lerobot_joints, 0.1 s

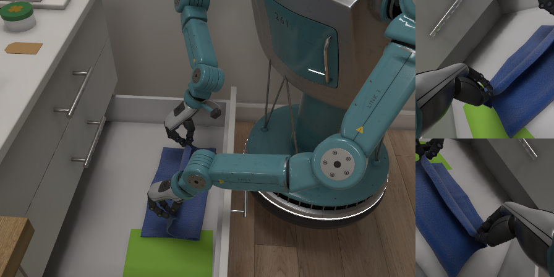R joints 19 41 -57 114 -15 -79 99, 369 -218 365, -13 8 -99, 84 -51 -15, 0, tips 16 34 125, 21 49 125, 4 49 124. L joints 61 7 -73 66 33 -41 5, 548 -47 365, -4 5 -100, -58 81 7, 0, tips 20 -42 123, 26 -56 125, 5 -52 123. Torso joints 21. Camera 862 479 1227, -45 -54 -71, -76 65 -1
{"right_j1.pos": 19.3, "right_j2.pos": 40.5, "right_j3.pos": -56.9, "right_j4.pos": 114.2, "right_j5.pos": -14.6, "right_j6.pos": -78.5, "right_j7.pos": 98.9, "right_grip.pos": 0, "right_thumb_x.pos": 15.8, "right_thumb_y.pos": 33.9, "right_thumb_z.pos": 125.2, "right_index_x.pos": 20.8, "right_index_y.pos": 48.6, "right_index_z.pos": 125.1, "right_middle_x.pos": 3.9, "right_middle_y.pos": 48.8, "right_middle_z.pos": 124.5, "left_j1.pos": 60.7, "left_j2.pos": 6.9, "left_j3.pos": -73.1, "left_j4.pos": 65.5, "left_j5.pos": 33.0, "left_j6.pos": -40.5, "left_j7.pos": 5.4, "left_grip.pos": 0, "left_thumb_x.pos": 19.9, "left_thumb_y.pos": -42.1, "left_thumb_z.pos": 123.1, "left_index_x.pos": 26.4, "left_index_y.pos": -56.2, "left_index_z.pos": 125.5, "left_middle_x.pos": 4.8, "left_middle_y.pos": -51.6, "left_middle_z.pos": 123.3, "t1.pos": 21.5}

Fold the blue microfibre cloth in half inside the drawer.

{"right_j1.pos": 19.7, "right_j2.pos": 38.8, "right_j3.pos": -58.1, "right_j4.pos": 106.9, "right_j5.pos": -20.2, "right_j6.pos": -73.7, "right_j7.pos": 101.6, "right_grip.pos": 0, "right_thumb_x.pos": 18.3, "right_thumb_y.pos": 65.7, "right_thumb_z.pos": 111.5, "right_index_x.pos": 18.9, "right_index_y.pos": 29.9, "right_index_z.pos": 116.1, "right_middle_x.pos": 4.9, "right_middle_y.pos": 41.5, "right_middle_z.pos": 120.0, "left_j1.pos": 59.3, "left_j2.pos": 2.0, "left_j3.pos": -72.3, "left_j4.pos": 54.4, "left_j5.pos": 30.7, "left_j6.pos": -31.7, "left_j7.pos": 5.7, "left_grip.pos": 0, "left_thumb_x.pos": 18.8, "left_thumb_y.pos": -64.4, "left_thumb_z.pos": 112.8, "left_index_x.pos": 20.1, "left_index_y.pos": -38.2, "left_index_z.pos": 117.3, "left_middle_x.pos": 4.3, "left_middle_y.pos": -48.0, "left_middle_z.pos": 120.8, "t1.pos": 21.9}
